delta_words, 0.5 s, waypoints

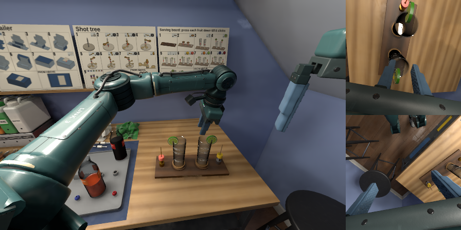R 225 105 143, 0 100 0, -90 0 44, 110. L 114 287 418, -15 97 17, -1 -18 98, 33. Base. Head 26 29. Camera 511, 0 48 88, 100 0 0

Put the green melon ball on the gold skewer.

L left 125 down 4 near 17 tipaway 4 ccw 34 tipright 8
